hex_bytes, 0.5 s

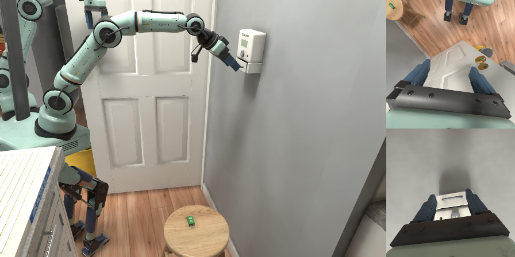R 166 244 1023, 71 67 21, -28 0 96, 70. L -456 158 1315, 0 100 0, -87 0 49, 94. Camera 1368, 2 47 88, 100 -3 0

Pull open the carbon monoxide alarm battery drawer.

7C480085880080080040F800800800800800800000
